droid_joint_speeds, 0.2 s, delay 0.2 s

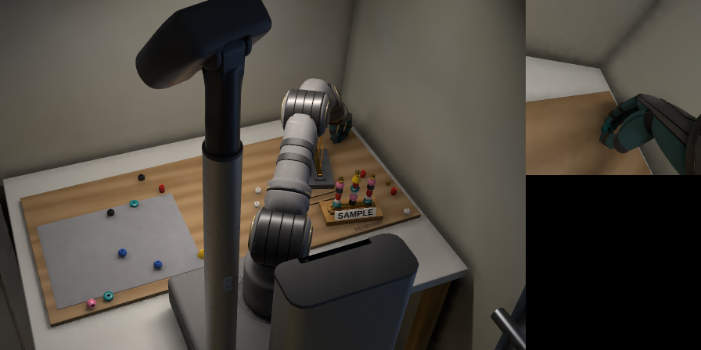R joints 33 58 -5 67 -32 25 54, 532 -392 24, 0 0 -100, 45 -89 0, 13, tips 13 26 104, 20 52 105, 6 53 105. Torso joints 584. Base. Camera -686 390 1160, 67 -31 -67, -38 -92 5

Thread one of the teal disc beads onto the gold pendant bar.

[-0.18, -0.53, -0.11, 0.30, 0.07, 0.36, 0.18, 1.00, -0.003, -0.016, 0.002, -0.003, 0.008, -0.002, 0.001, 0.012, 0.003, 0.000, 0.000, 0.000, 0.00]
